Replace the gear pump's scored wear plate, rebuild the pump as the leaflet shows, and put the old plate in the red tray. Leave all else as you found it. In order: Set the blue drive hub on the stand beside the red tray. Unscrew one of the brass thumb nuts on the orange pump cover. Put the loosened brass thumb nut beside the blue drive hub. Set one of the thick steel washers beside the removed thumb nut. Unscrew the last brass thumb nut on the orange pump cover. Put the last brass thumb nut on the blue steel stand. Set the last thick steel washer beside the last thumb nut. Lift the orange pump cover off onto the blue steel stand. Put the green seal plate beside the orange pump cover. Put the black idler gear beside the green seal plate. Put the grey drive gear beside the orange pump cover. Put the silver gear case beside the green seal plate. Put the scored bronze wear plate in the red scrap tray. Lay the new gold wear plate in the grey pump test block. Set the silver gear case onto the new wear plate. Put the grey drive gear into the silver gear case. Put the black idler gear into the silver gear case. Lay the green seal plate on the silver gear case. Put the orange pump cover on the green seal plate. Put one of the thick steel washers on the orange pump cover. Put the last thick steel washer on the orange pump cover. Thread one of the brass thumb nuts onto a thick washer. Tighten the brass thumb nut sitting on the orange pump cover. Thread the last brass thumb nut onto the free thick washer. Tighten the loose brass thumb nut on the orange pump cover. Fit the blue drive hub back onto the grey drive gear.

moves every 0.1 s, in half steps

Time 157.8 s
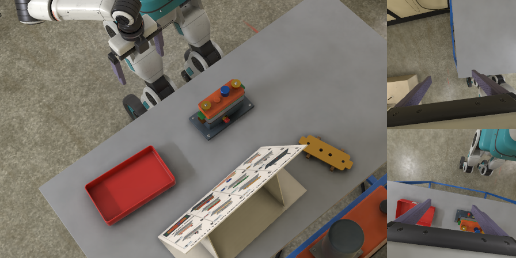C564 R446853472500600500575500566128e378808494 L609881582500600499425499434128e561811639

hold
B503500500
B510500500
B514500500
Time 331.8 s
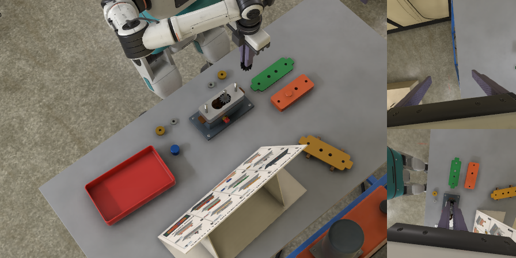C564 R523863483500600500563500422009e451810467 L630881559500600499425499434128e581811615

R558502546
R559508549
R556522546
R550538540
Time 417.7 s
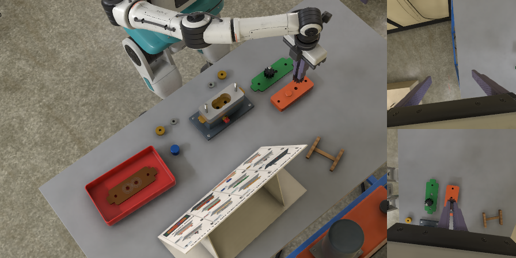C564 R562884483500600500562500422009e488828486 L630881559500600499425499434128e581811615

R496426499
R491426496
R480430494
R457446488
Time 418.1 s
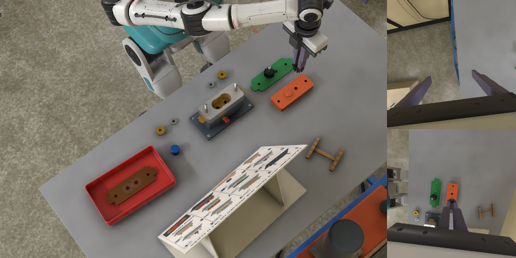C564 R559868483500600500562500422009e488822492 L630881559500600499425499434128e581811615

R437466482
R428484479e422468429
R427494480
R426500482
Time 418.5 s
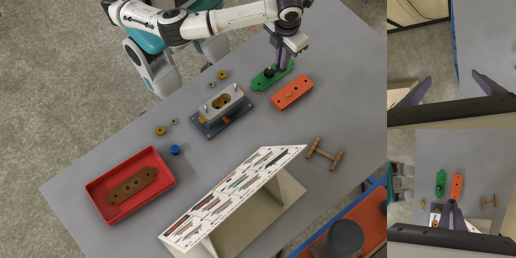C564 R544863478500600499562499422009e472815477 L630881559499600499425499434128e581811615

R427500480
R425498479
R426498477
R426500477
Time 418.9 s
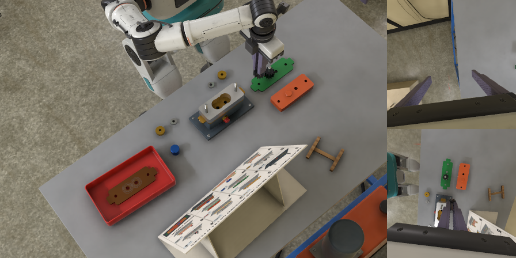C564 R528863474501600499562499422009e456814467 L630881559499600499425499434128e581811615

R426500477
R425500479
R428504481e431504481
R437520482
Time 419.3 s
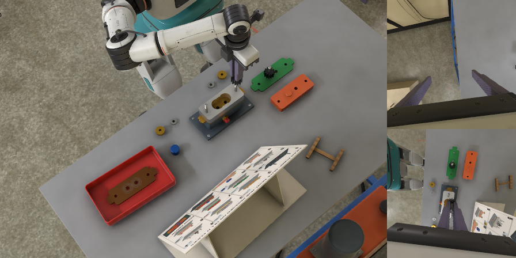C564 R512864469501600499562499422009e440815461 L630881559499600499425499434128e581811615

R452536485
R475550491
R492556497
R499554502
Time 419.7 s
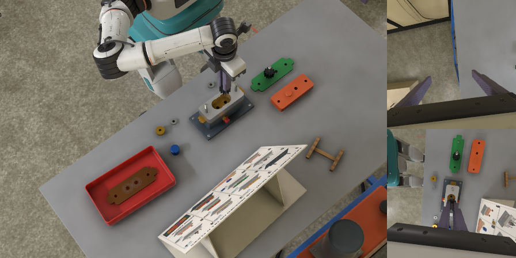C564 R505874467500600500562500422009e432820457 L630881559499600499425499434128e581811615

R499548502
R499538502
R500528500
R500518500
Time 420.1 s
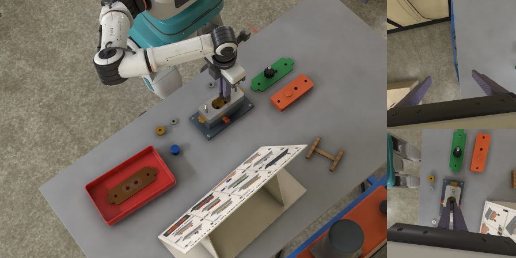C564 R505883467500600500562500422009e432824455 L630881559500600499425499434128e581811615

R500512500
hold
hold
hold
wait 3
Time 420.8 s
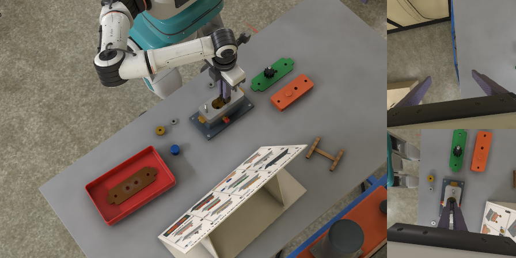C564 R505885467500600500562500422009e432825455 L630881559500600499425499434128e581811615

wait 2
R499502502
R499504502
R500504500
R500504500e499496502
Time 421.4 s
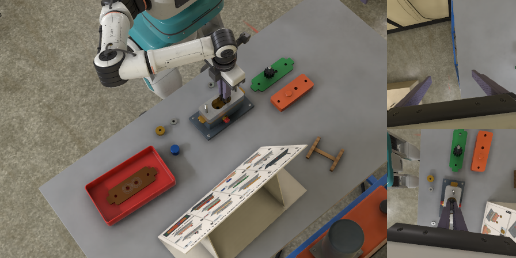C564 R505886467500600500562500422009e432825455 L630881559500600499425499434128e581811615

R500506500
R500504500
R500504500
R500504500
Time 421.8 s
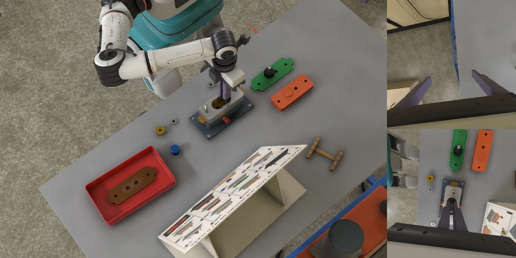C564 R505887467500600500562500422009e432825455 L630881559500600499425499434128e581811615

R500504500
R500504500
R500504500
R500504500
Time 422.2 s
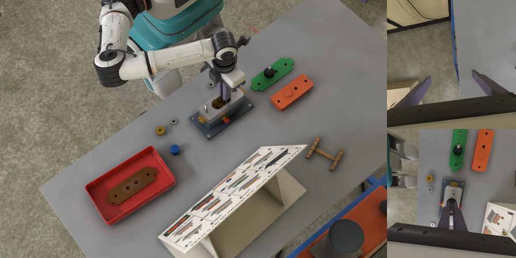C564 R505888467500600500562500422009e431826454 L630881559500600499425499434128e581811615

hold
hold
hold
R500502500
R500504500
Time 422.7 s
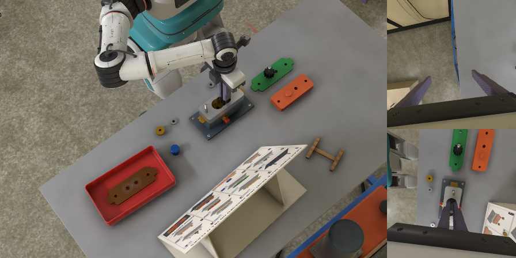C564 R505889467500600500562500422009e432826454 L630881559500600499425499434128e581811615

R500506500
R500508500
R500508500
R500508500
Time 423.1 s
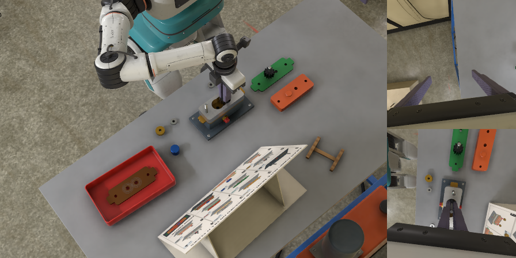C564 R505891467500600500562500422009e432827454 L630881559500600499425499434128e581811615

R500508500
R500506500
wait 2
R500502500500500500517
hold
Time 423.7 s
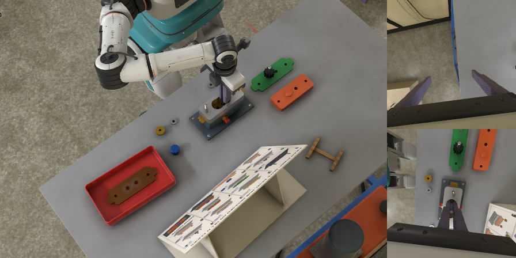C564 R505892467500600500562500422009e432827454 L630881559500600499425499434128e581811615

hold
hold
hold
hold
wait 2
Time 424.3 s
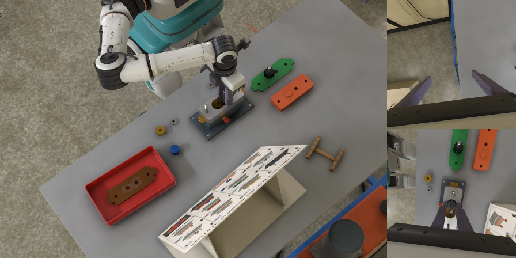C564 R505892467500600500562500422026e432827454 L630881559500600499425499434128e581811615

R500480500
R502456501
R500436500
R503428502
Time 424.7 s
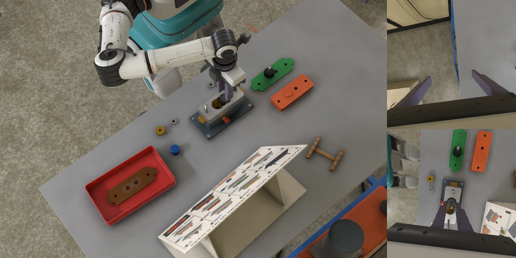C564 R505884467500600500562500422026e432824455 L630881559500600499425499434128e581811615

R518438517e522464517
R537454532
R553476543
R564494552
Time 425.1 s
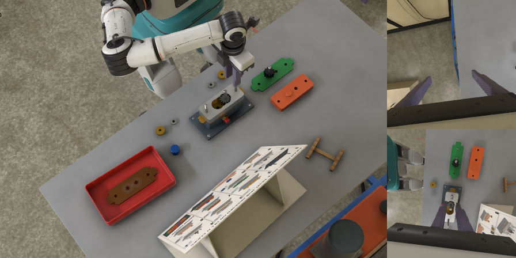C564 R513873473500600500562500422026e440818459 L630881559500600499425499434128e581811615

R567502554
R564502555
R563502554
R561504553
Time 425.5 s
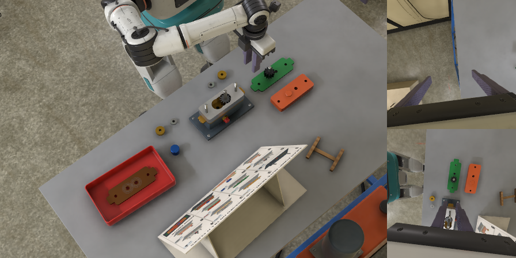C564 R527873485499600500562500422026e456816465 L630881559500600499425499434128e581811615

R562514551e559496537
R560528547
R543550533
R524566521
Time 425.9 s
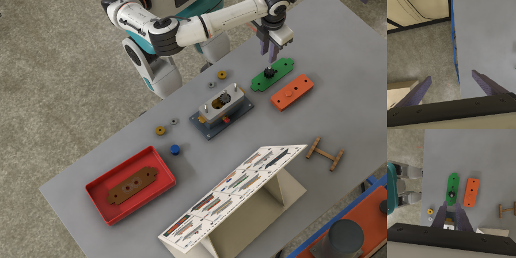C564 R539880495499600499562500422026e469818472 L630881559500600499425499434128e581811615

R511568509
R505562503
R502550501
R500540500
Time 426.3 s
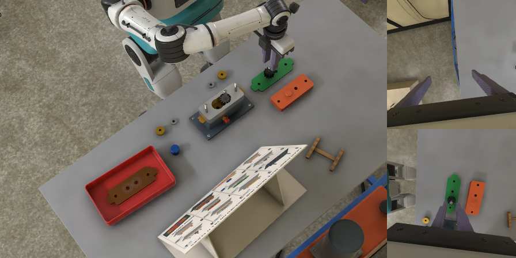C564 R541894497500600499562500422026e471824471 L630881559500600499425499434128e581811615

R500530500
R500520500
hold
R500502500
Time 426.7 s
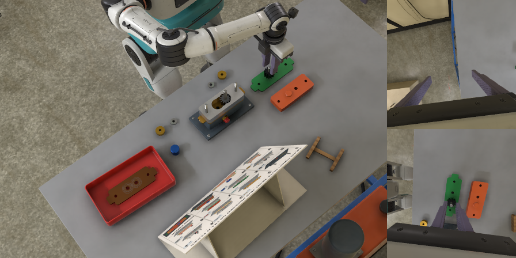C564 R541898497500600500562500422026e472826470 L630881559500600499425499434128e581811615

hold
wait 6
R500506500
R500514500
R500516500
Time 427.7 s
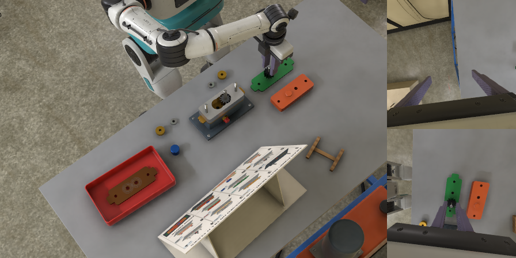C564 R541900497500600500562500422026e472827470 L630881559500600499425499434128e581811615

R500512500
R499506502
hold
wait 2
R502500501500500500474
